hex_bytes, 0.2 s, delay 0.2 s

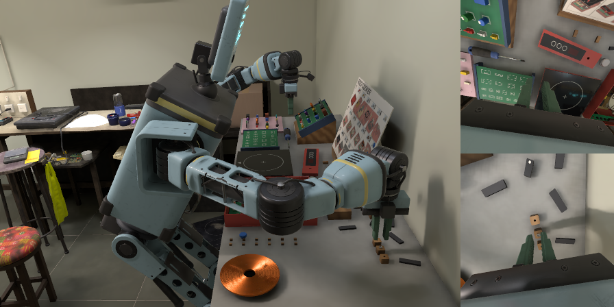R 352 619 835, 0 100 0, 100 0 -9, 16. L 216 478 1521, 0 100 0, -9 0 -100, 21. Base. Camera 673, -3 39 92, 100 7 0

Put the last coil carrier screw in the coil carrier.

7EF80387F800800800DBA800800800800800800CFC800800800
